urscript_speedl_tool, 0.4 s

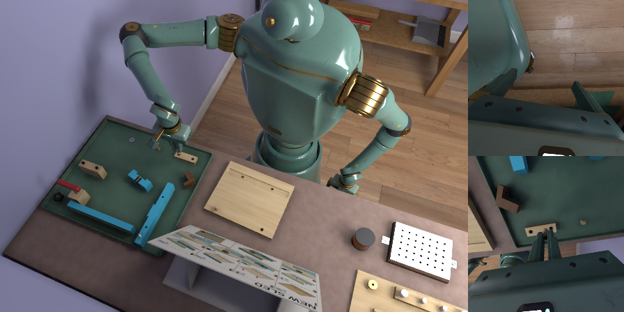R -224 969 643, 0 100 0, -95 0 32, 9. L 444 1455 689, 0 100 0, 80 0 -60, 110. Base. Camera 1871, -3 85 53, 100 3 0

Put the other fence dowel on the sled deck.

speedl(in_tool([0.000, 0.000, 0.000, 0.00, 0.00, 0.00]), a=5) # right
rq_move(255) # right
speedl(in_tool([0.000, 0.000, 0.000, 0.00, 0.00, 0.00]), a=5) # left
rq_move(0) # left
set_base([-0.003, -0.104, 0.486])
